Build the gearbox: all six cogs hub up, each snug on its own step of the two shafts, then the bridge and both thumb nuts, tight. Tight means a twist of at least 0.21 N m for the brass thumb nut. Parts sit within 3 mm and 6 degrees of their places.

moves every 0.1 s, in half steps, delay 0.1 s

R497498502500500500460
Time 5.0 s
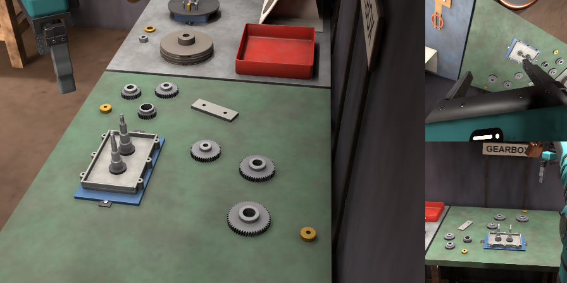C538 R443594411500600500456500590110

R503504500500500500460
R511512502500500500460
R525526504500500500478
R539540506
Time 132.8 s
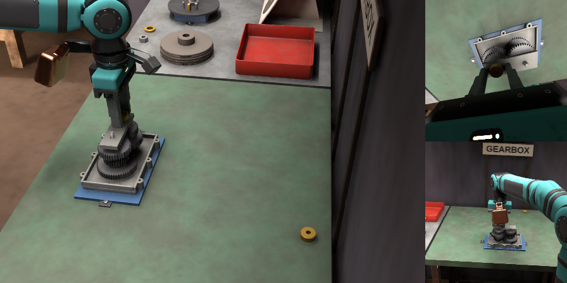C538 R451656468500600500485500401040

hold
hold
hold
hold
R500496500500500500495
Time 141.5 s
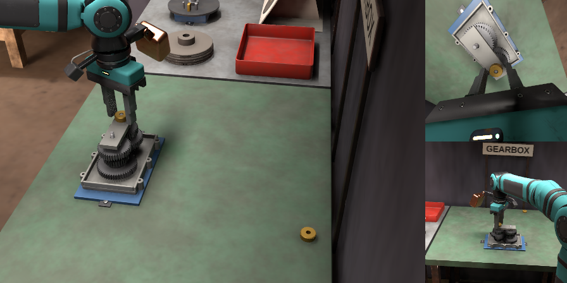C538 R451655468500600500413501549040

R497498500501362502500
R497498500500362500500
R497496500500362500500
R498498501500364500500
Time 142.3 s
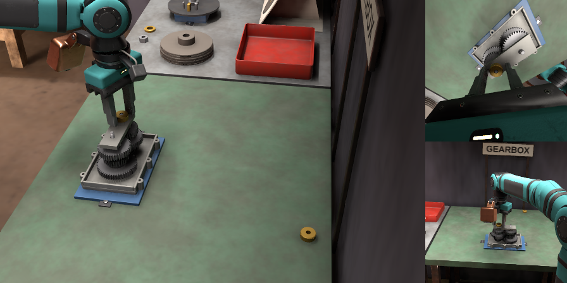C538 R451655468500600500448501414040

R499498498498426501500
R499498498498458501500
hold
hold
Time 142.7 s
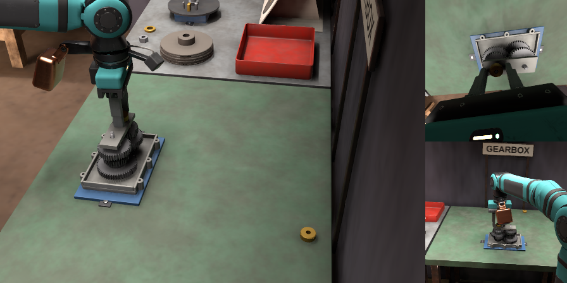C538 R451655468500600500495500400040

hold
hold
R498498501502500499495
hold
R497498500500500500495
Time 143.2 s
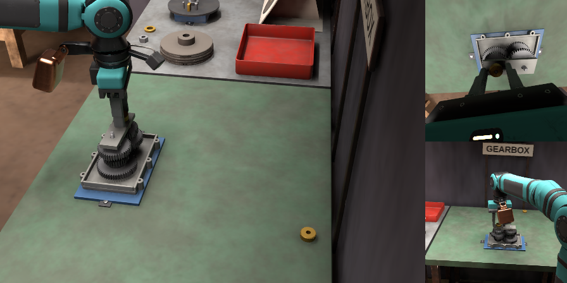C538 R451655468499600500497500400035

hold
R497496500499500498495
hold
R498496501500500500495
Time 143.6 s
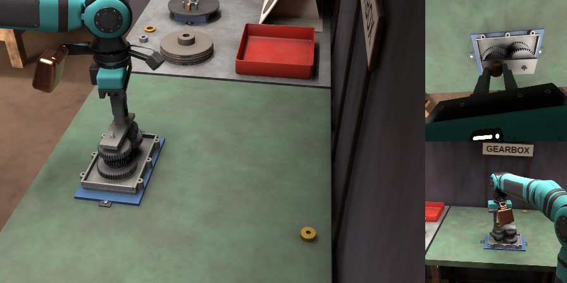C538 R451655468500600500498500400027

R498496501500500500500
R498496501500500500495
hold
hold
R498496501500522500500
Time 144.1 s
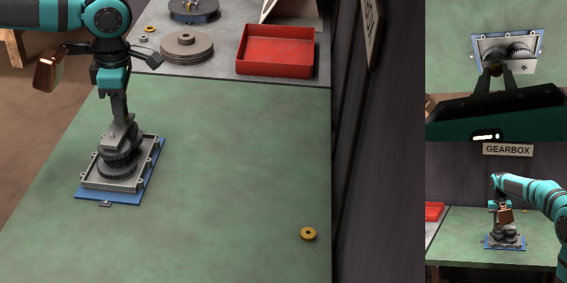C538 R451655468500600500497500400027

R497496500500548500500
R497496500500582500500
R497498500500610500500
R497496500500626500500
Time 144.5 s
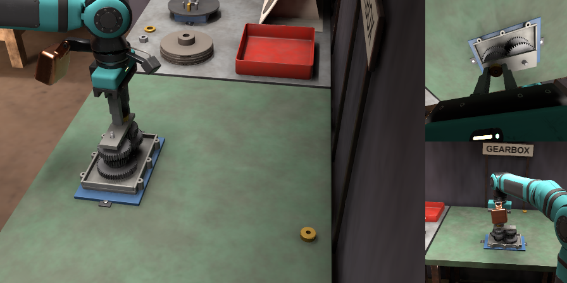C538 R451655468500600500469500405027

R497496500500634500500
R497496500500636500500
R497496500499638498500
R497496500499638498500
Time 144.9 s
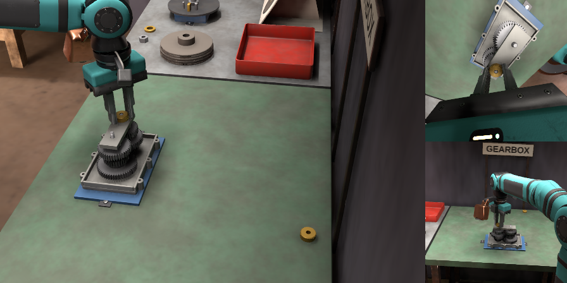C538 R451655468500600500413500451027

R497496500499638498500
R497496500500638500500
R497496500500638500500
R497496500500638500500
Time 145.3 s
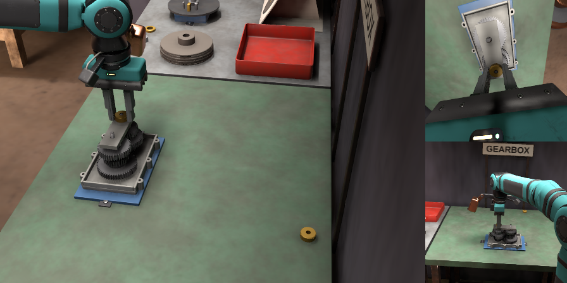C538 R451656468500600500404500526027

R497496500500638500500
R497496500500638500500
R497496500500638500500
R496496501500638500500
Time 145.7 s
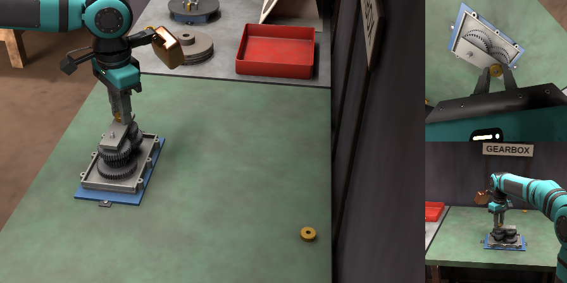C538 R452656468500600500450500586027

R496496501500634500500
R496496501500616500500
R496496501500592500500
R496496501500558500500
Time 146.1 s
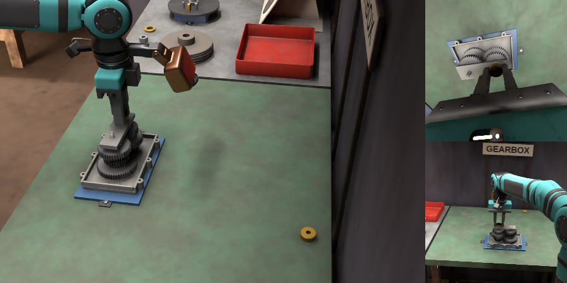C538 R452656468500600500519500598027

hold
hold
hold
hold
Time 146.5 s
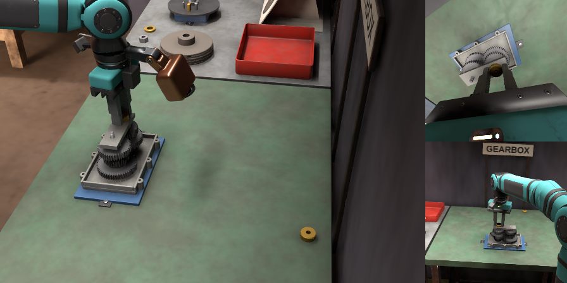C538 R452656468500600500537500593027

hold
R496496501500520500500
R496496501500544500500
R496496501500580500500
R496496501500608500500
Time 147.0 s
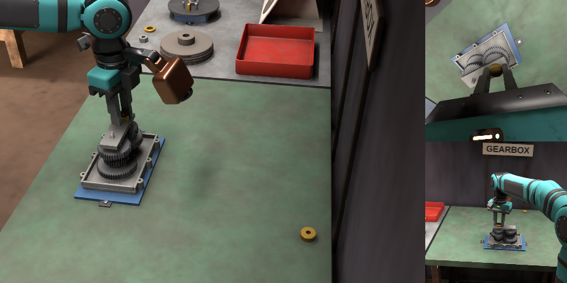C538 R452656468500600500550500587027

R496496501500626500500
R497496502500634500500
R497494502501634502500
R497494502501636502500
